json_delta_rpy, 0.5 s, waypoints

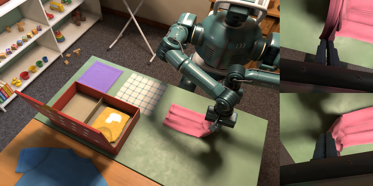R 464 70 124, -4 8 -100, 0 -100 -8, 3. L 344 71 124, 5 3 -100, -1 -100 -3, 5. Base. Camera 994 -45 946, -55 -25 -79, -40 92 -1

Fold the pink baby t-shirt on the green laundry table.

{"right": {"position": {"x": -0.6, "y": -84.6, "z": 16.0}, "rotation": {"roll": 2.6, "pitch": 0.2, "yaw": 0.0}, "grip": 0.00}, "left": {"position": {"x": -0.5, "y": -85.2, "z": 15.9}, "rotation": {"roll": 3.3, "pitch": 0.1, "yaw": 0.1}, "grip": 0.06}, "base": {"forward": -0.1, "left": -0.2, "turn_left": 0.0}}
